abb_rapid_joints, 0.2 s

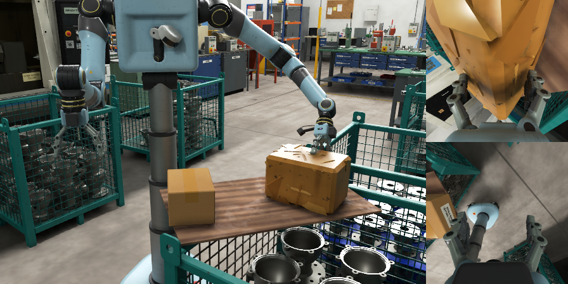R joints 29 0 86 0 -115 0, 515 -241 1100, 0 0 -100, 0 -100 0, 104. L joints -23 57 69 121 -39 -15, 351 573 976, 61 -32 -73, -46 61 -65, 104. Torso joints 703. Camera 1625 11 1489, -94 12 -31, 13 99 0
T_ROB_R: MoveAbsJ [29.4,0.0,85.8,0.0,-115.2,0.0], vmax, fine, tool0;
T_ROB_R: g_MoveTo 104.0;
T_ROB_L: MoveAbsJ [-22.5,57.1,69.5,120.7,-39.1,-15.0], vmax, fine, tool0;
T_ROB_L: g_MoveTo 104.0;
Set_torso [702.9];

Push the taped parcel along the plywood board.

T_ROB_R: MoveAbsJ [29.5,0.0,85.6,-0.1,-115.1,0.0], vmax, fine, tool0;
T_ROB_L: MoveAbsJ [-22.3,56.9,70.0,118.8,-38.8,-13.6], vmax, fine, tool0;
T_ROB_L: g_MoveTo 103.9;
